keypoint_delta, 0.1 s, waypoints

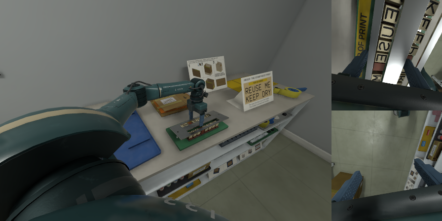R 429 220 -116, 0 100 0, -72 0 70, 110. L 174 441 471, 10 98 -19, 46 -21 -86, 75. Base. Head 44 38. Camera 1368, 0 61 79, 100 0 0

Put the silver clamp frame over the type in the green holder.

R500500500 L501500497493504513506497491 B500500500 E499500
